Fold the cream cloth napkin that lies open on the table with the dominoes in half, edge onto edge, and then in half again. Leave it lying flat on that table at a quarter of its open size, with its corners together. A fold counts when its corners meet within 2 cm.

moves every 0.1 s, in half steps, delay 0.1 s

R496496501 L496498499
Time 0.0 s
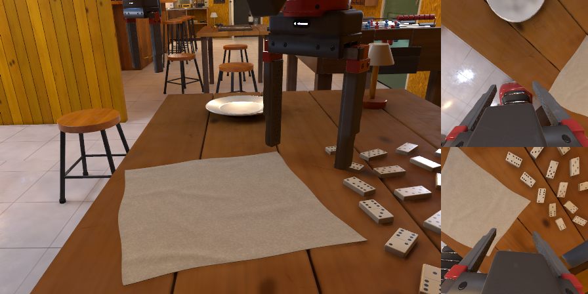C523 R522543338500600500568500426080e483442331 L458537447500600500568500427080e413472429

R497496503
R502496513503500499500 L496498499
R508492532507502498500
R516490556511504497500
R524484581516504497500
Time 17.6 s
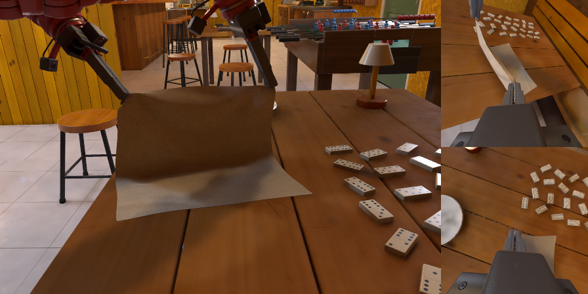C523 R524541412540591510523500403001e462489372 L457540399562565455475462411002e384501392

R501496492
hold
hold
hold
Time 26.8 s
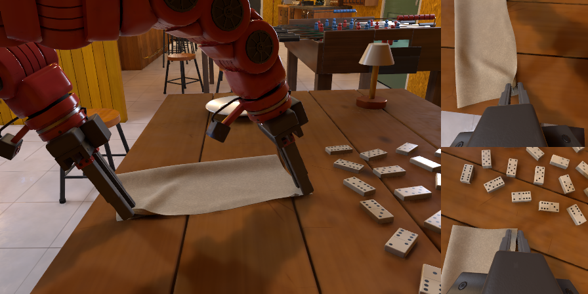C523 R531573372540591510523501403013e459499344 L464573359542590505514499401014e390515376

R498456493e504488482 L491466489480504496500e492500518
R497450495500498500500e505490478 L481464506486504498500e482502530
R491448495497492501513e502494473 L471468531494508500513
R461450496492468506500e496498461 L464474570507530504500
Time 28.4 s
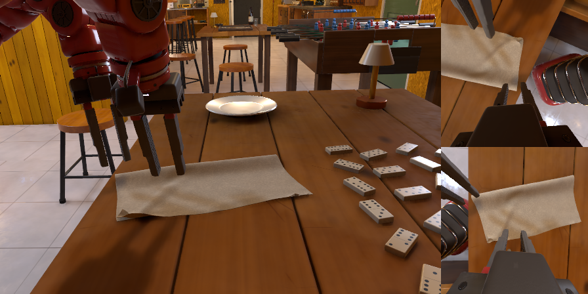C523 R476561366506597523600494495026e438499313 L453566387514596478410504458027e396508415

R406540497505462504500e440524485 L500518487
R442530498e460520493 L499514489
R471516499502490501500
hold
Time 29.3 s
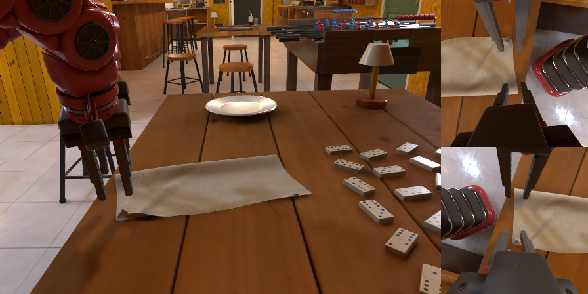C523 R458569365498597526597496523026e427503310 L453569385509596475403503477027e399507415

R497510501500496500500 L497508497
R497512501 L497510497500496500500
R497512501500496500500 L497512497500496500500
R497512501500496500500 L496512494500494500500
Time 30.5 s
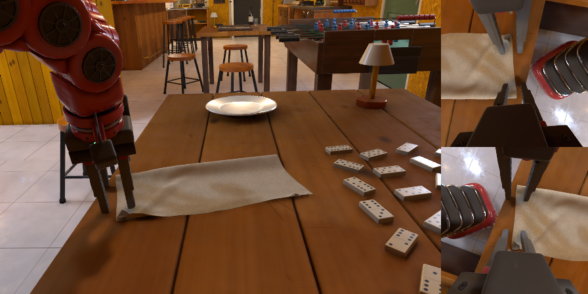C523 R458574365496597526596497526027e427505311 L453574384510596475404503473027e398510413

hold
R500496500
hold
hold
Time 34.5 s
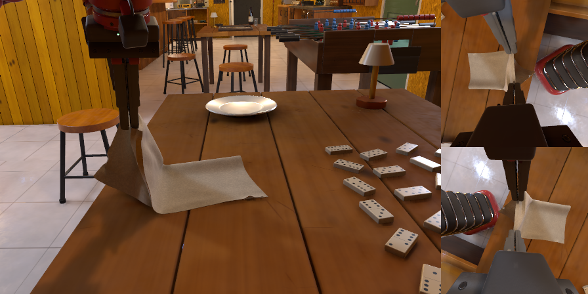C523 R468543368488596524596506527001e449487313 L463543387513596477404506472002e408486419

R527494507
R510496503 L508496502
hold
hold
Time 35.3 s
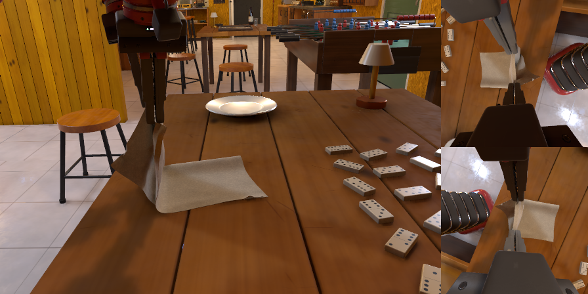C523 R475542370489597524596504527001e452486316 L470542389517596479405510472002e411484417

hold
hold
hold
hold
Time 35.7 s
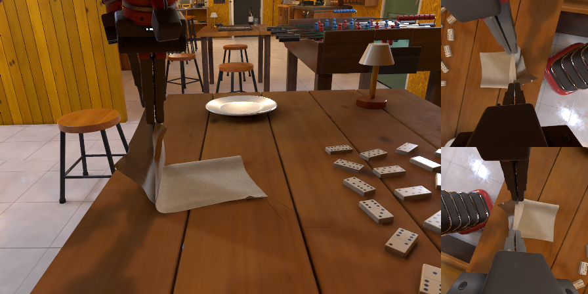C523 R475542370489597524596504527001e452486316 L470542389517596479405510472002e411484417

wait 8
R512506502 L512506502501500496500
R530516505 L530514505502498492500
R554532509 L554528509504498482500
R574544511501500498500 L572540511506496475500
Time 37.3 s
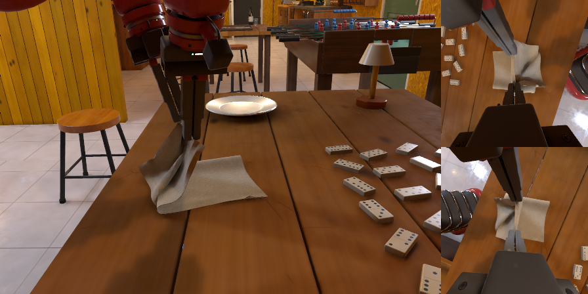C523 R489551373489596525596504527001e458490324 L483550391531593482408525470002e413489411

R579578511498500493500 L580570513512492456500
R576578512 L573572515512492456500
R563568508498500493500 L561564512511494459500
R548556507 L547552511509494467500
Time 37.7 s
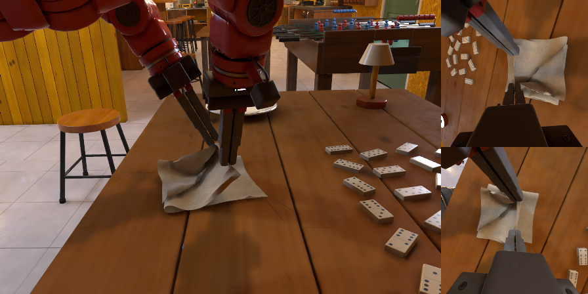C523 R502563375490596525596502528001e464495335 L496561393550586489416545469002e412497405

R534542505 L533540509
R523530506 L523528507504498487500
R516522503 L515520505e520496477
R511514504 L513512504
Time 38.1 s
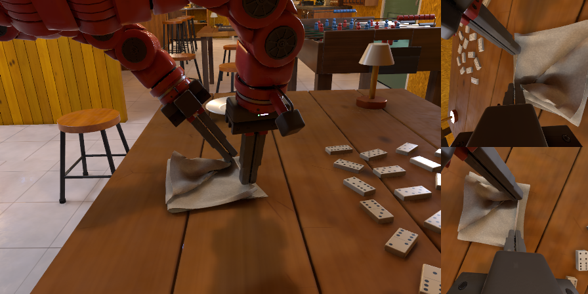C523 R509571376491596525596501528001e468497344 L503569395561579493423557469002e413502400

R506508502499500497500
R502504501499500497514 L501506503500498500513
hold
hold
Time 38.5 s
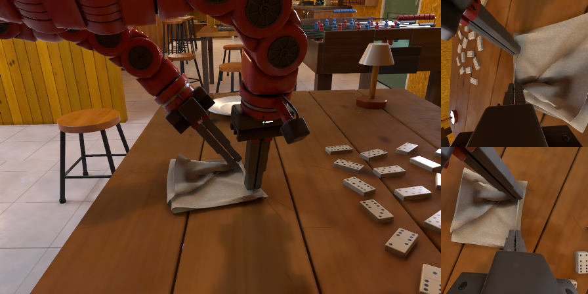C523 R510574376492597525596500528004e468497346 L505571395562578493424558470002e415501398

hold
R499496502
hold
hold
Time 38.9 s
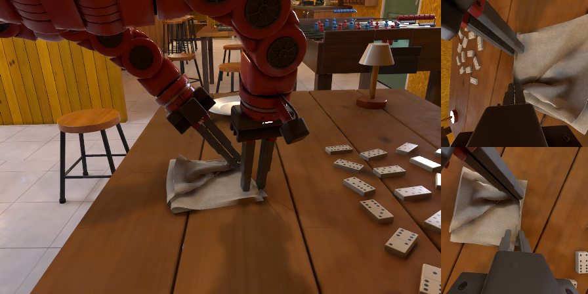C523 R510574376493597525596500528015e468497346 L505571395563578493425558469002e415501398

hold
hold
hold
R498484499 L496484501
R498468499 L496470501
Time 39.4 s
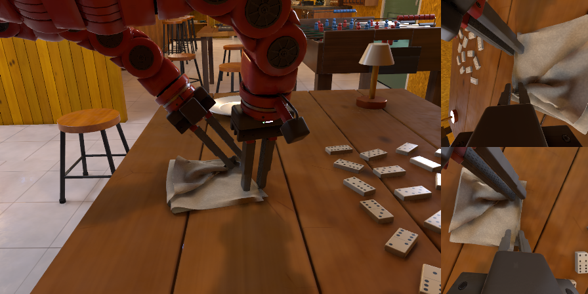C523 R511574376493597525596500528015e468497347 L505571395563578493425558469015e415501398

R496452501 L492452504
R493442502498504499500 L484442511497498503500
R483444507492512498500 L453442540492490510500
R476450515487520496507 L424442559486484518540
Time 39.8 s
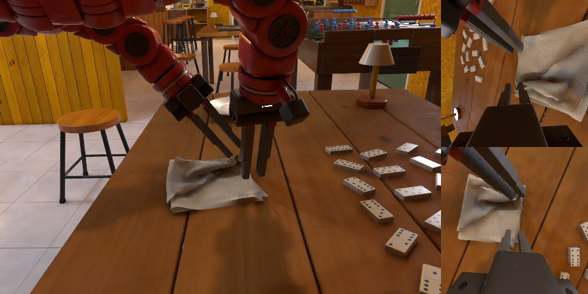C523 R510567376494597524596500527015e468495344 L504565396562578494425557468015e413500400

R467462519482528496500 L394454581483478526540
R461470523480532496500 L380462589480478529540
R458474524481534494500 L375468594479476531538
R457478524480538491500 L372474595479474533500
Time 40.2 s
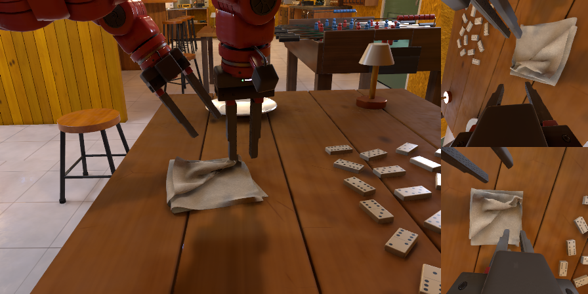C523 R506561379500599515599498512022e465493342 L489557408554584494423546455053e404498417

R450482530479544487500 L372472595481474534500e444480606
R444486536476554482500 L372472597483472534500
R429492544471566474500 L379470595483472532500
R418498551467576466500 L387472589486474531500
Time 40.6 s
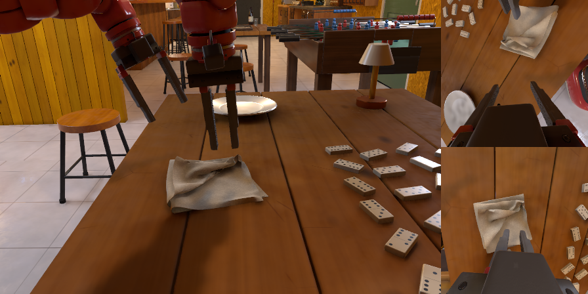C523 R498558384510599502599490488022e460492344 L470553422541591492425528440070e394495434

R416502552470578463500 L404476576488478525500
R421508550473574460500e448514614 L418482564491480522500
R424510545478568459500e451498610 L435484552492484518500
R435508538481560460500e457484606 L444486543495486515500
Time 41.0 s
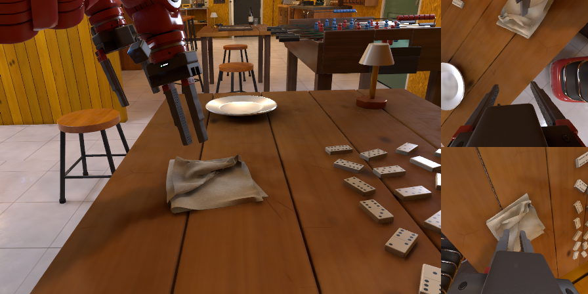C523 R486560391525595479583468454022e452495358 L455550434530595491431515430070e386492445

R448502531486548466500e461484593 L455488534494490513500
R465498522491530476500e471488562 L470492522
R482498511e483494539
hold
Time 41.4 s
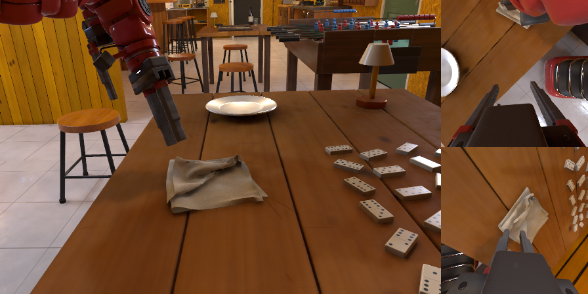C523 R478561396534587465563451439022e446493372 L449548439525596489434509426070e383490449

hold
hold
hold
R499512496500520500497
R499528489500536500500
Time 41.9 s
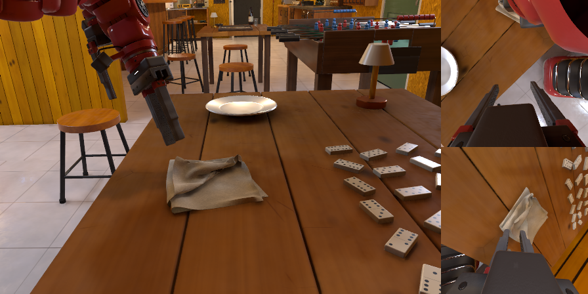C523 R478561396535587464561450439022e445493374 L448548439524597489434508426070e383489450

R501536485500536500500
R501536484
R506528483501510498500
R505522485
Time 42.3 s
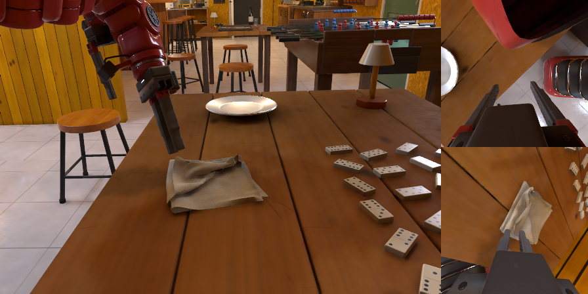C523 R478566395528587459551450430019e444496377 L448548439524597489434508426070e383489450

R504518487
R502512492500500500490
hold
hold
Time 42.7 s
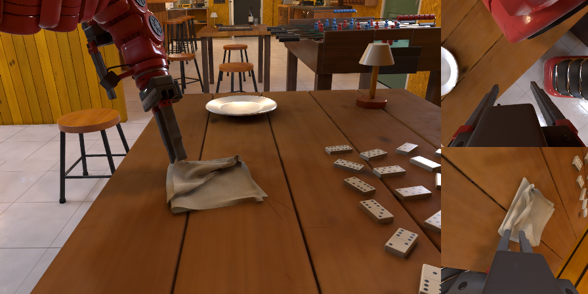C523 R479569393528587459549450429018e444498376 L448548439524597489434508426070e383489450

hold
R498498499501500498491
hold
hold
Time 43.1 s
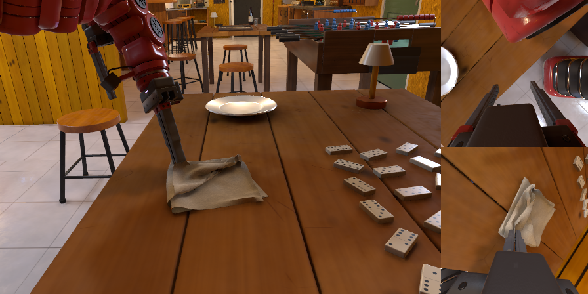C523 R479570393528587459549450429002e444498377 L448548439524597489434508426070e383489450

hold
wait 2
R504486495503498505500e508504488
R512472489506496508500e519496479
R528454480511492516500e538478454
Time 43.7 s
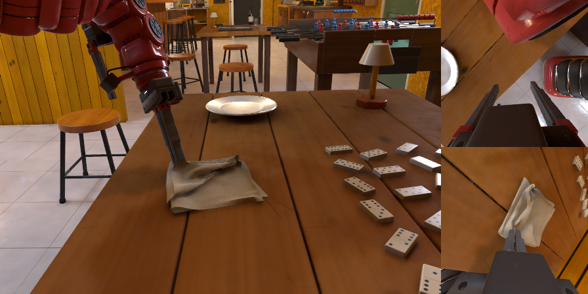C523 R479569393528587459549450429002e444498376 L448548439524597489434508426070e383489449

R541444471517488525500e553460440
R552444462523484533500e563460424
R562450457527480538500e567464423
R568462453531476540500e565474422
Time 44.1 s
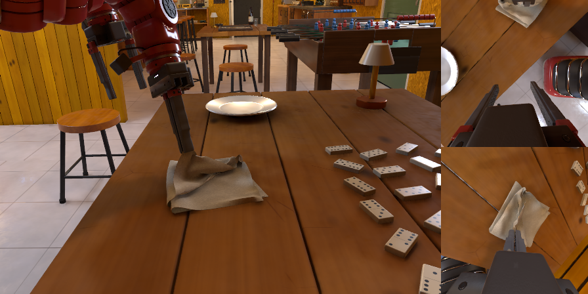C523 R484562390520592467558461429002e451494368 L448548439524597489434508426070e383489450

R573474450535474541500e563474434 Le503502499
R575488451538474540500
R573502450539474536500
R572516452540476532500
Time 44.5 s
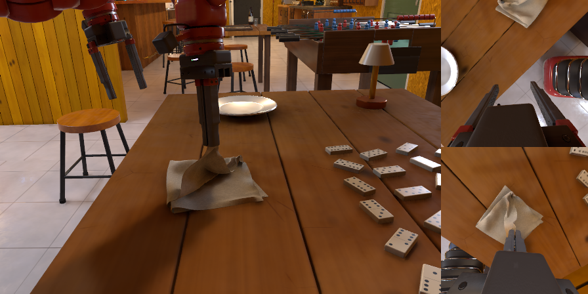C523 R496558382501599485573489433002e461490357 L448548439524597489434508426070e383490449

R565528454539478529500
R555540459534480526500e576480525
R540550467529480522500e589480518
R533550475524482516500e592472503
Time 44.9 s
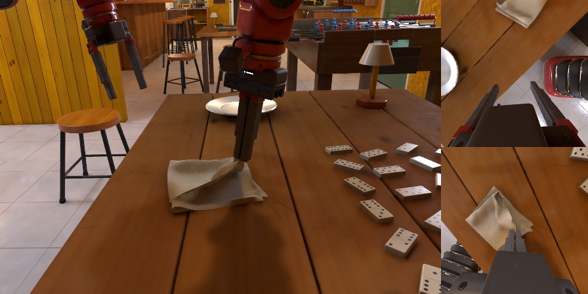C523 R507562375482598505580517442002e472486358 L448548439524597489434508426070e383490449

R525542481517486512500e585466490
R520530483513488506500 L498498499
R514516488
L498498499
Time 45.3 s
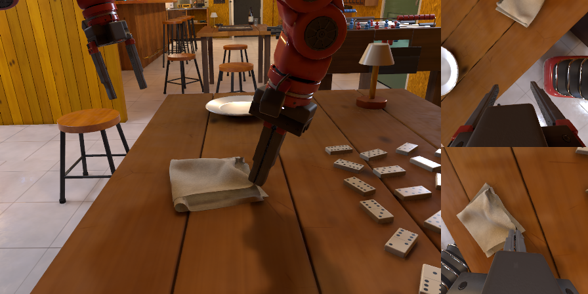C523 R512570372473595515582531451002e486482358 L448548439524597489434508426070e383490450

hold
hold
hold
hold
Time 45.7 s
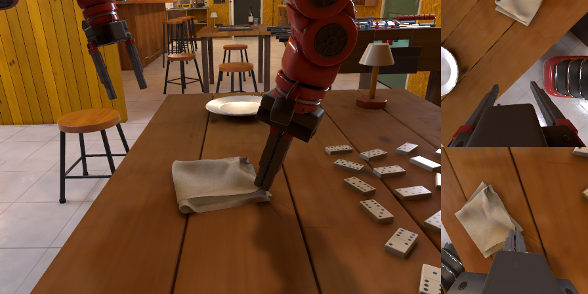C523 R514571371473595515583531453002e489481356 L448548439524597489434508426070e383490450

hold
hold
R492496499
hold
R491496501
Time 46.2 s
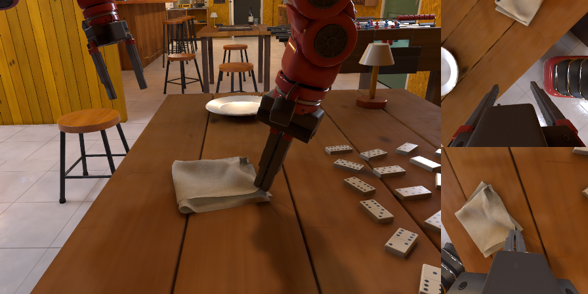C523 R513571371473595515583531453002e489481355 L448548439524597489434508426070e383490449

hold
hold
hold
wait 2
R495498496512502495500e492494491
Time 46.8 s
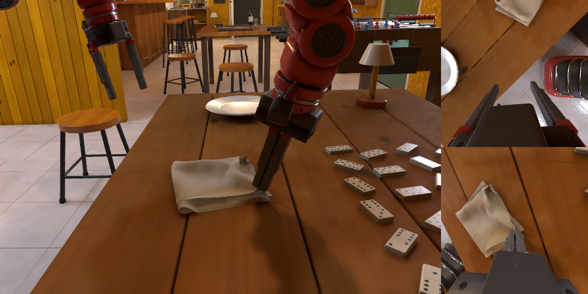C523 R513571371473595515583531453002e488481356 L448548439524597489434508426070e383490449

R496498492522504490500
R497500491532506485500
R501498490536506480500
R499502491535506482500
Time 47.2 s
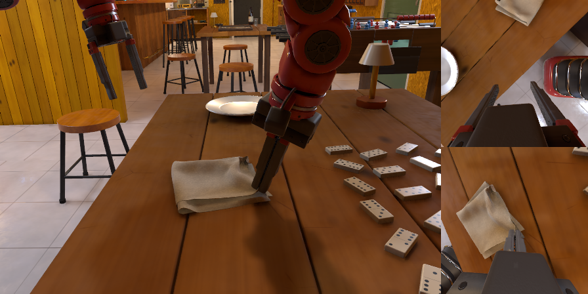C523 R513571371476594524583533455002e487479354 L448548439524597489434508426070e383490450

R502502492530506485500
R502502494520504490500
hold
R498498499505502497500
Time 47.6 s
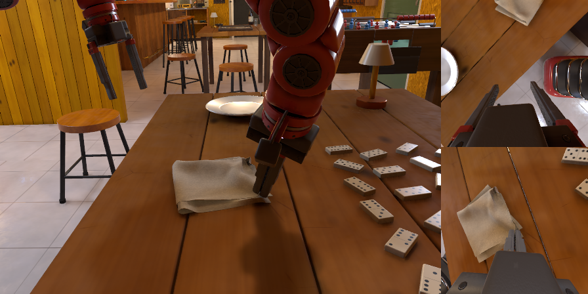C523 R513572369485590541584533458002e486478347 L448548439524597489434508426070e383490449

hold
hold
hold
R498498499
hold
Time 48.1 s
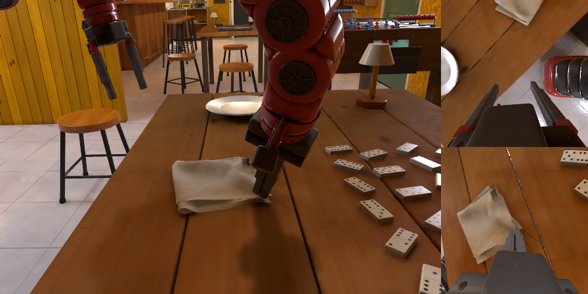C523 R513572369486589543584534458002e486478346 L448548439524597489434508426070e383490449

R500500500
hold
R500498500
hold
hold
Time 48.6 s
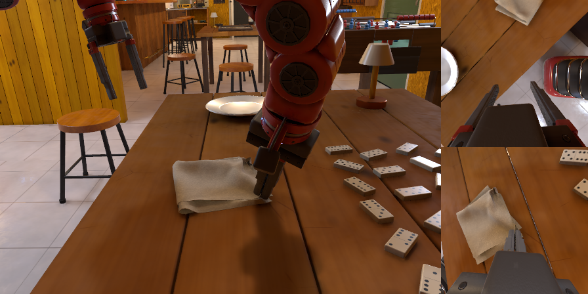C523 R513573369486589543584534458002e486479346 L448548439524597489434508426070e383490449

hold
R497500501
hold
R497502501
R499502504
R502502507
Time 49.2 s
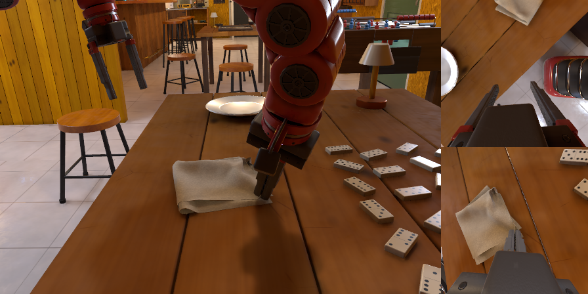C523 R514573369486589543584534458002e486479346 L448548439524597489434508426070e383490449

R505502510
R509504511
R511504510
R512502508
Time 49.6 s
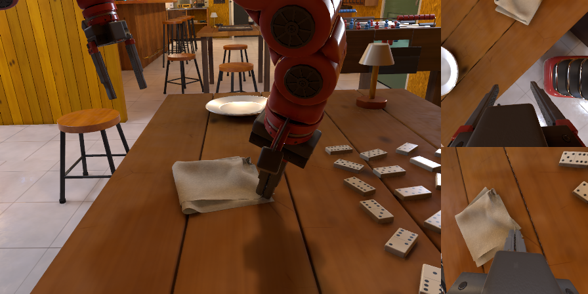C523 R515573371486589543584534458002e486481346 L448548439524597489434508426070e383490449

R510502508
hold
hold
hold
